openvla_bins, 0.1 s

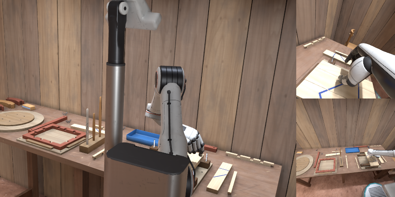R 223 275 1570, 25 88 41, 88 -3 -47, 40, tips 21 24 177, 21 109 178, 9 62 105, -14 57 94, -31 56 85. Base. Camera 790, 6 -96 -27

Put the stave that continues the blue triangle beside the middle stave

145 133 124 135 127 132 74 128 128 128 128 128 128 128 128 128 128 128 128 128 128 128 128 128 128
